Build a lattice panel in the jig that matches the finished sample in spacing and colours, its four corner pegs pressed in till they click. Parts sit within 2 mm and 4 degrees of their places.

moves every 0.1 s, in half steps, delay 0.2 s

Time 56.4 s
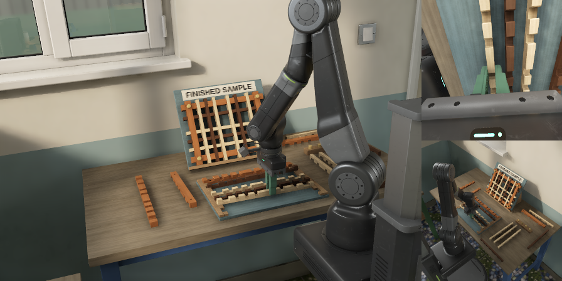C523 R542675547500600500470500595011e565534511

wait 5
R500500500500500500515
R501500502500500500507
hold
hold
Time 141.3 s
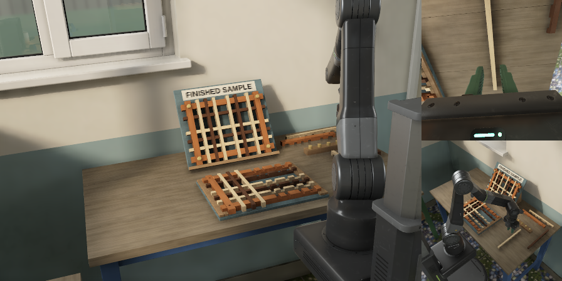C523 R620653595500600500595500530028e595535528

R510560478
R508572479
R504574483
R501562488
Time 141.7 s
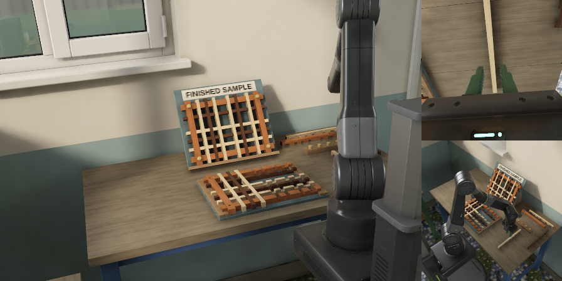C523 R622664591500600500595500530028e597537535

R500546496
R499530498
R499518498
hold
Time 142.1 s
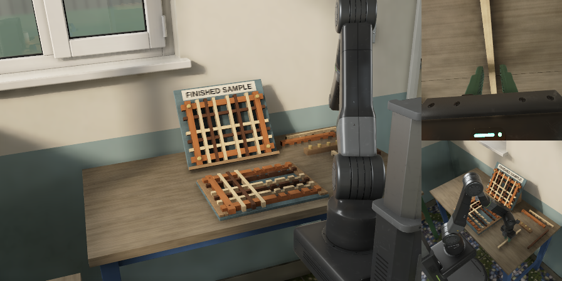C523 R622676589500600500595500530028e599541543

hold
hold
R499498498500500500472
hold
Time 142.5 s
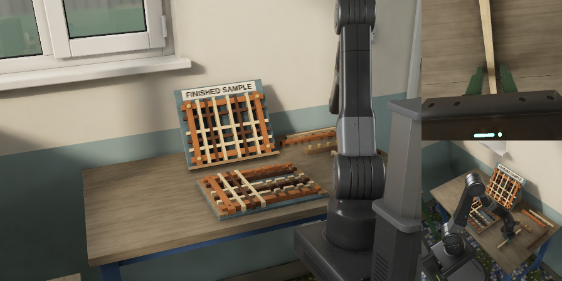C523 R622678589500600500595500530028e599542544

hold
hold
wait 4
R499490498
R499478498
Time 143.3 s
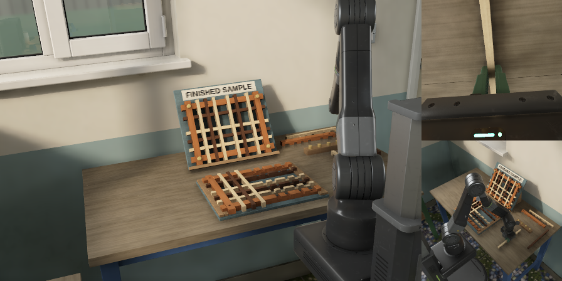C523 R622678589500600500595500530011e599542544

R494458496500494500500
R487444495500486500500
R474446492500470500500
R459458487500452500500
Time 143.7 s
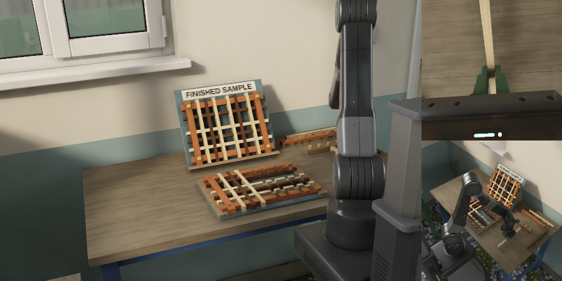C523 R621670589500600500594500535011e597538537

R441474480500434500500
R427488477500422500500
R419494479500416500500
R417496480498414501500
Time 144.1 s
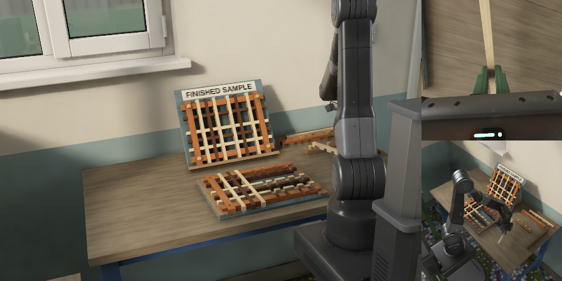C523 R609664585501600500568499573011e592535528

R417498480498414501500
R417500480499416503500
R417500480501416502500
R417500480501414502500
